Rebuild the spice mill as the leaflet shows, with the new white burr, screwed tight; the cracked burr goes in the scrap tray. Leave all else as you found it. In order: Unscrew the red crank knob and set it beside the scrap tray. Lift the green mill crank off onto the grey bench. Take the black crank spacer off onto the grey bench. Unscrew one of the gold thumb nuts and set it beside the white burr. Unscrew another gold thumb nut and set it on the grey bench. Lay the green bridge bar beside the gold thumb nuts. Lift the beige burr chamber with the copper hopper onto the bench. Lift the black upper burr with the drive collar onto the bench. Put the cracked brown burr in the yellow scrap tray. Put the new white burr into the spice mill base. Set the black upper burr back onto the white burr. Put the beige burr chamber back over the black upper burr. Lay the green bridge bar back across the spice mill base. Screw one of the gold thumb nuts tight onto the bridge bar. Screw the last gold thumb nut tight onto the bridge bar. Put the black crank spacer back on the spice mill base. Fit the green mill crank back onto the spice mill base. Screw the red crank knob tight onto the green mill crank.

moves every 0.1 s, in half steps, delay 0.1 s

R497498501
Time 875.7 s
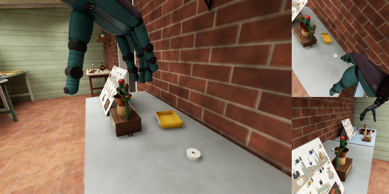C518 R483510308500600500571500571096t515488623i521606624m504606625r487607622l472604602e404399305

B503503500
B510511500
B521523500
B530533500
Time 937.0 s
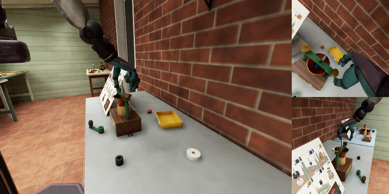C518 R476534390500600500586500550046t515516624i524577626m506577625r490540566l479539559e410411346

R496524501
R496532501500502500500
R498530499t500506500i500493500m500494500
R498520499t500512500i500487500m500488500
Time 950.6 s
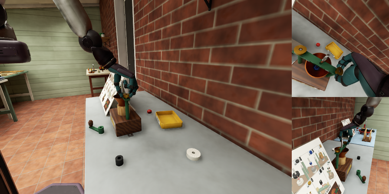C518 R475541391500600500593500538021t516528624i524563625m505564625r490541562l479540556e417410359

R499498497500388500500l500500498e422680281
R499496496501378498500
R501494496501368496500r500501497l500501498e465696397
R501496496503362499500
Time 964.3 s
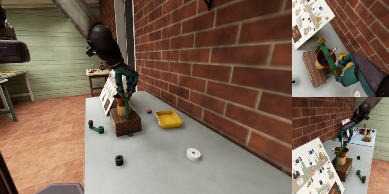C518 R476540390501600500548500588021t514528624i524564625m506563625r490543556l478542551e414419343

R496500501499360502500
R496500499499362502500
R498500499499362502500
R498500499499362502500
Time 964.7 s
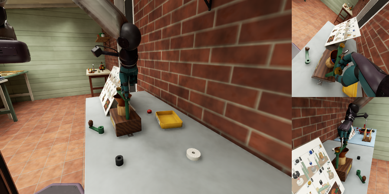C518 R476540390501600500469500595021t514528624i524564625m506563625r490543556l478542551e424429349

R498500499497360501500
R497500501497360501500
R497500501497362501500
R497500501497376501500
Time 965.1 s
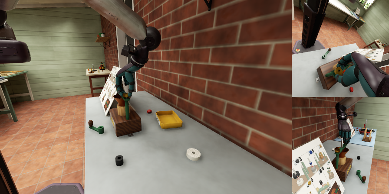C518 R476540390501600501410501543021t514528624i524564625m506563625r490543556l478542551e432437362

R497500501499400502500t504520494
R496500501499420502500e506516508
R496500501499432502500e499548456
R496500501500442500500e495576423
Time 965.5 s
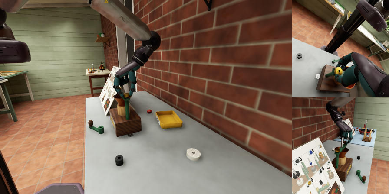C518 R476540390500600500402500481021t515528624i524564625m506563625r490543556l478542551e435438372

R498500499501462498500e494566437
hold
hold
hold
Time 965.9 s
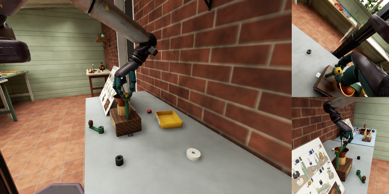C518 R476539390499600501410500456021t515527624i524564625m506563625r490543556l478542551e435448362

hold
R498490499
R498480499t502518495i498491497m500495498
R498470499t502516496
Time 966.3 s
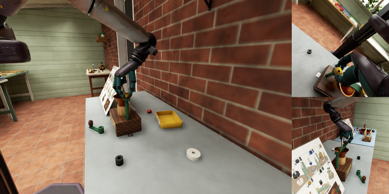C518 R476539390500600500410500456021t515527624i524564626m506563625r490543556l478542551e434448362

R498466499t502515496i498492497m500496498
R497474501t501514496
Rt501513497m500496499
R497494501i499492498
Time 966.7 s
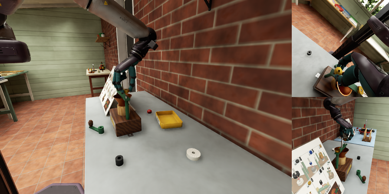C518 R476534390500600500410500456022t515528624i524564625m506564625r490543556l478542551e434445361

Rt501512497
hold
hold
R510498487500530500500
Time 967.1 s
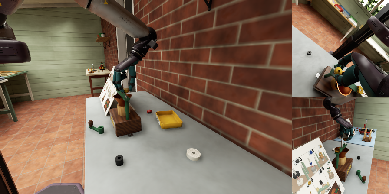C518 R476534390500600500410500456022t515528624i524564625m506564626r490543556l478542551e434445361

R525500472498564499500
R539504456498598499500e496550474
R545510449500616500500
R546518447501626498500
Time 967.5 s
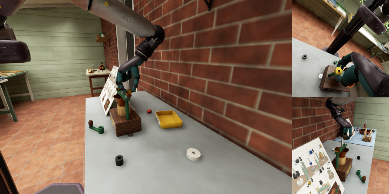C518 R481535385500600500400500492022t515528624i524564625m506564626r490543556l478542551e434449360

R546526447501630498500
R545534451501630498500
R544542453501630498500
R542548454501632498500e458538420
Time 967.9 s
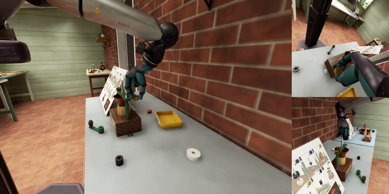C518 R489540377500600500421500562022t515528624i524564625m506564626r490543556l478542551e431458353

R541554456503632499500
R539554456503632499500
R538556458501632498500
R538554458501632498500
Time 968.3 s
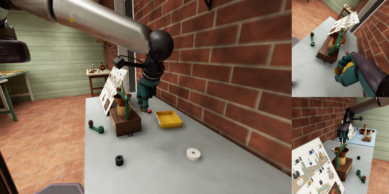C518 R496549369500600500485500599022t515528624i524564625m506564626r490543556l478542551e424463340

R538556459501632498500
R540554458501632498500
R540554458499632497500
R540554458499632497500
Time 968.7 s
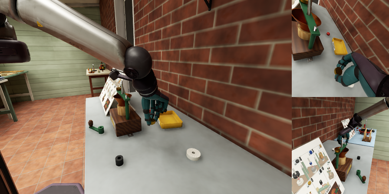C518 R503558362499600500558501582022t515528624i524564625m506564626r490543556l478542551e416462330

R537556461499630497500
R536554465499624497500
R534552465497616497500
R532556466497598497500
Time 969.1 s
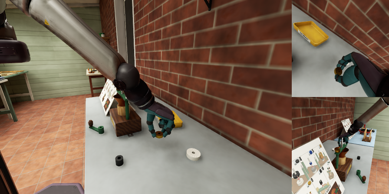C518 R509569356498600502598502521022t515528624i524564625m506564626r490543556l478542551e422454337

R526566470495578496500
R519566479495550496500
R509556490495526496500t501510498i498493498
R503538497t501505499i499496499m500498499
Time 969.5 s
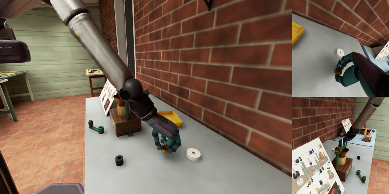C518 R514580352499600501598501479022t515528624i524564625m506564626r490543556l478542551e435455361

Rt500499500i500501500m500501500
R497510501t500498500i501503500m500503500
Rt500496500i500505500m500505500
Rt500489500i500512500m500513500r500499502l500499502
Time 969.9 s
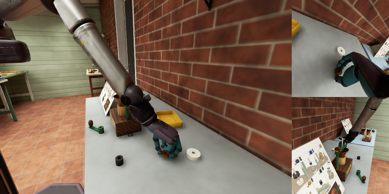C518 R514584351500600500597500476026t515525625i524566625m506566625r490543556l478542551e436460365

Rr500499504l500499503
R496498501t500494500i500507500m500508500r500497505l501498506
Rr500499506l500499503
hold
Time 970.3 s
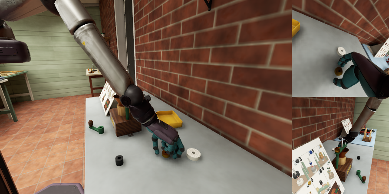C518 R514584351500600500597500477047t515516625i524577626m506577626r490540560l479540555e436460366

Rr500500504l500500502
hold
Re499502496
Rr500500501l500500502
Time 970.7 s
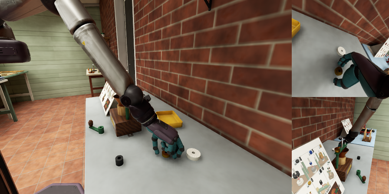C518 R514584352500600500597500477047t515516625i524577626m506578626r490540565l478540557e436460366

Re496502486
hold
Rl501499501e495504482
hold
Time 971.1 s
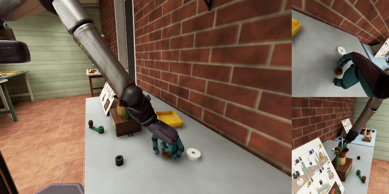C518 R514584351500600500597500477047t515516625i524577626m506578626r490540566l478540559e436460364

Re495500482
Re495506482
Re491506474
R496492501e491502470
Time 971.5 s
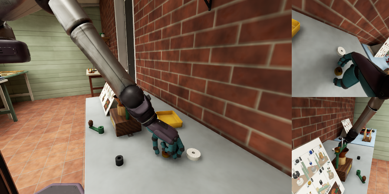C518 R514584351500600500597500476047t515516625i524577626m506578626r490540566l479539559e435461361

R496470499
R497444503500504500500e495450490
R493418515500524500500
R485408533500550500500
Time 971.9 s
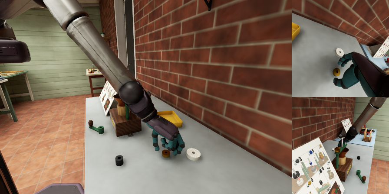C518 R514579352500600500597500475047t515516625i524577626m506578626r490540566l479539559e434458358

R478414558500582500500
R472428575500606500500
R467438586500620500500
R466442590501626503500
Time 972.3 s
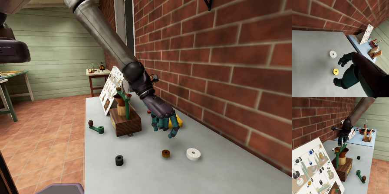C518 R512565360501600500575499434047t515516625i524577626m506578626r490540566l479539559e435444365

R466442590501628503500
R464444589501630503500
R464444589499630502500
R466442590499630502500
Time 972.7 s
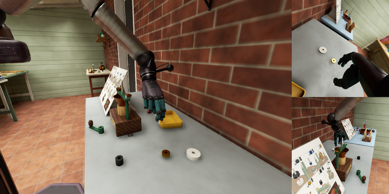C518 R507556375501600500512500401047t515516625i524577626m506578626r490540566l479539559e438444379

R466444590501628503500
R466444590501628503500
R466444588501628503500
R466442588501628503500
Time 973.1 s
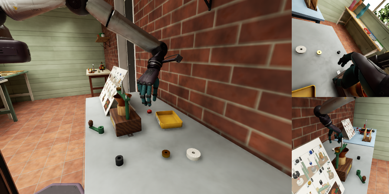C518 R502546390501600500442501419047t515516625i524577626m506578626r490540566l479539559e440453389

R466446582499622502500
R468450576499616502500
R465454573499616502500
R461454572499620502500
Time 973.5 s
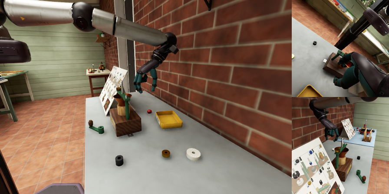C518 R498538403501600500403501474047t515516625i524577626m506578626r490540566l479539559e439466397

R454458565499622502500e497422367
R446460559501622503500e482428329
R438464552502620501500e465454305
R429470545503620499500e448470304
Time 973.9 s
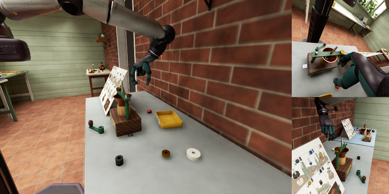C518 R491532414500600499409500541047t515516625i524577626m506578626r490540566l479539559e439456380

R419474538503620499500e431468313
R409482528503624499500e414458326
R399490523502628501500e403450346
R393500521504628501500
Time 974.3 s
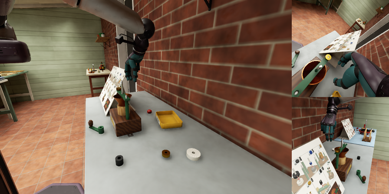C518 R478529420501600499456502590047t515516625i524577626m506578626r490540566l479539559e429449349

R400510519504616499500
R424530514504586499500
R451540508504554499500
R476534503
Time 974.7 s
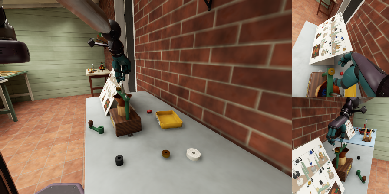C518 R463531423500600499515501599047t515516625i524577626m506578626r490540566l479539559e416436335

R489518501502510501500
R496506501500504500500
hold
hold
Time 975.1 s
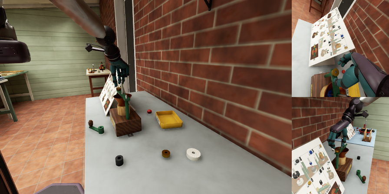C518 R461535423500600500522500597047t515516625i524577626m506578626r490540566l479539559e416434336

R497512501
R498524499
R498532499
R497530501t500506500i500494500m500494500
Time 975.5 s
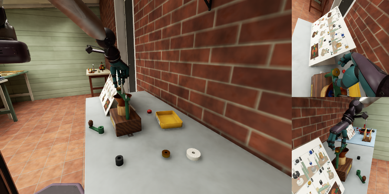C518 R461537423500600500523500597047t515516625i524577626m506578626r490540566l479539559e417434336

R497520501t500512500i500487500m500488500
R497512501t500512500i500487500m500487500
Rt500512500i500487500m500487500
Rt500502500i500494500m500494500
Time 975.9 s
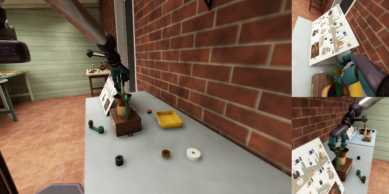C518 R461541423500600500523500597025t515526625i524565626m506566626r490540566l479539559e418437337

Rt501502499i499498499m500499499
Rt502513496i498494497m500495497r500500499l500500499
Rt503524492i498489496m499490495r500500497l500500497
Rt503530489i498485495m499487494
R496498501500476500500r500500497
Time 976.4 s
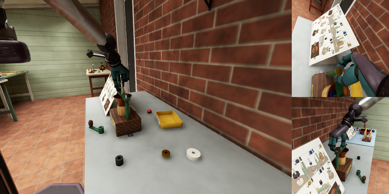C518 R461541423500600500523500597022t515527624i524564625m506563625r491540565l479539558e418437337

R497498501500432500500i497485495r500500497l501501497
R497498501500392500500t504528490
R498498499500370500500r500500497
R497498501500360500500i498484495r499500497l500500498
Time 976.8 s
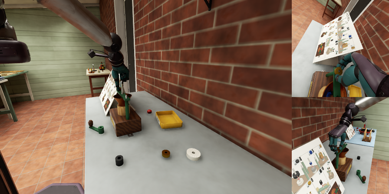C518 R461541423500600500493500600020t514528624i524564625m506563625r491540561l479540555e419448335

R497498501500358500500
R497498501499358502500
R498498499499358502500r500501498l500501498
R498498499499358502500
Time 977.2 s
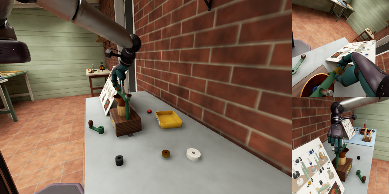C518 R462541423501600500424500565020t515528624i525564626m506563625r490540558l479540553e429458348

R496498499498358499500
R496498499498358499500
R498498499498358499500t503528490i497484494m500488495r500502499l500501499
R498498499498358499500
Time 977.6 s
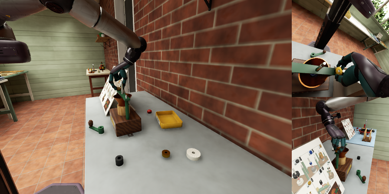C518 R462541423500600501401501489020t515528624i525564626m506562625r490541557l479541551e437458366

R498498499498360499500e510452570
R498498499498360499500
R498498499498360499500
R498498499498360499500
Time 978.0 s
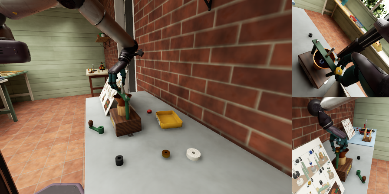C518 R461541423500600501440501420020t514528624i524563625m506562625r490542556l478542550e438451378

R500498500498360499500
R500498500498360499500
R500498500500360500500
R499498502500360500500e476438455
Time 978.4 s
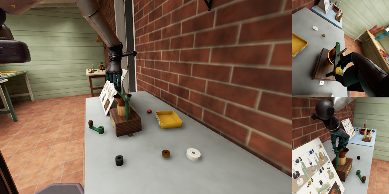C518 R461541423500600500517500401020t514528624i524563625m506563625r490542556l478542550e437441379

R499498502500360500500
R497498501500360500500e465446430
R497498501500360500500
R497498501501360498500e454454412
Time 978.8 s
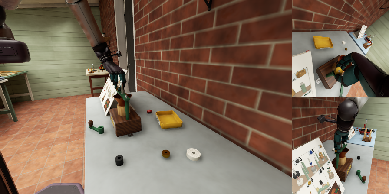C518 R462541423500600500583500444020t513528624i524563625m506563625r490542556l478542550e433430371

R497498501501358498500
R497498501501358498500e449464421
R497498501500358500500
R497498501502360501500
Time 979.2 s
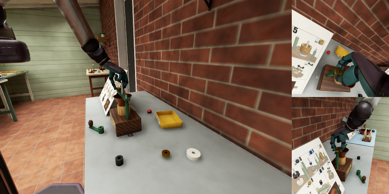C518 R462541423500600499598500522020t513528624i524563625m506562625r490542556l478542550e425422358

R497498501502360501500
R496498501502360501500
R496498501502360501500t506529490m500490496e515518511
R496498501502360501500
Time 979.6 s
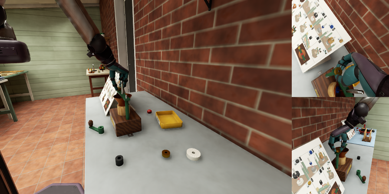C518 R462540423501600499551500586020t514528624i524563625m506562625r490542556l478542550e421419354

R496498501500360500500
R496500501499360502500
R496500501499360502500
R496500499499360502500
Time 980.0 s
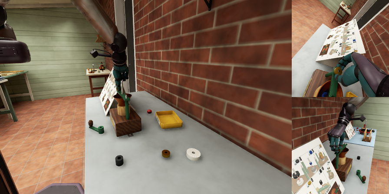C518 R462540423501600500473500596020t515528624i525563625m506562625r490542556l478542550e426425359

R496500499499360502500
R496500499497360501500
R496500499497360501500t503528490i497483494
R496500499497360501500
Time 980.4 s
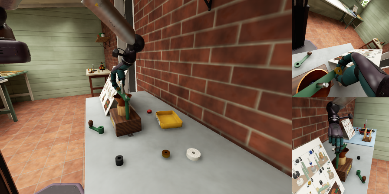C518 R462540423501600501411500546020t516528624i525564625m506562625r490542556l478542550e434433371

R496500499497360501500
R498498499498370499500
R498498499498388499500
R496500499498404499500e503506524
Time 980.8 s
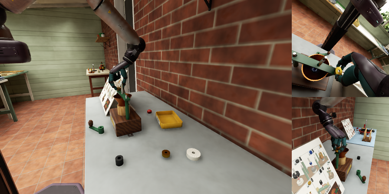C518 R461540423500600501405500469020t514528624i525563625m506562625r490542556l478542550e436436387

R498500499497418501500t503520493i497488496m500492497e511548470
R499500497500442500500t501506499i499496499m500498499e514560448
R501498498500466500500t499499500i500501500m500502500e510556453
R500498500501484498500t499497500i501504500m500504500
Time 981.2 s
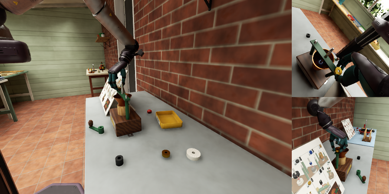C518 R461540423499600500432499427021t515527624i525564625m506562625r490542556l478542550e437440386

R500500500t500496500i500506500m500506500
Rt501489500i500513500m500513500r500498503l500499501
Rt501492500i499509500m500513500r500498506l500498505
Rt500495500m500507500r500499505l500498504
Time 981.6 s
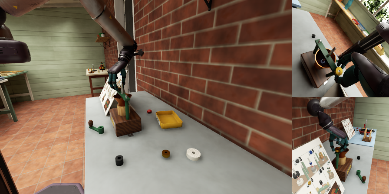C518 R462540423500600500437500422033t514522625i525571626m506569625r490542556l478542551e438443383

R498498499500502500500m500501500r500500503l501499506
R498498499500530500500t500501500i499500500r500500502
R498498499500572500500r500500502l501500504e501522475
R498500499500610500500r500500502l500500502
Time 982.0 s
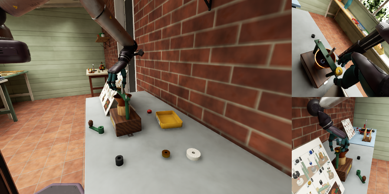C518 R462540423500600500435500424044t515517625i524576625m506576625r490541562l479539557e438444383

R498500499500630500500r500500502
R498500499500638500500r500500502l500500501e488518419
R498498499502640501500
R498498499502640501500r500500502
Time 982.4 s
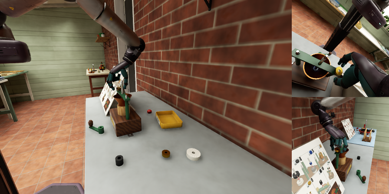C518 R462541423500600499402500482043t515518625i524576625m506576625r490541564l479539559e437447374

R498498499502640501500e460486387
R497496501502640501500
R496496501503640499500
R496496501503640499500
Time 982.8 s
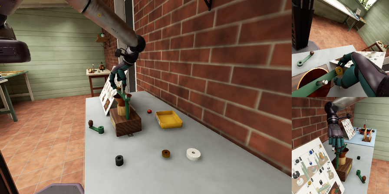C518 R462541423500600499419500558043t515518625i523576625m506576625r490541566l479539560e432446357

R496496499503640499500
R496498499503642499500
R496498501503642499500
R494498500502640501500
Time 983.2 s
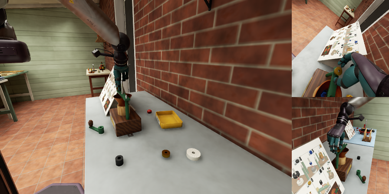C518 R462540423500600499485501599043t515518625i523576625m506576625r490541566l479539560e423436344

R496498501500640500500
R496498501501640498500
R499496497499640497500
R500496494499640496500e506426690
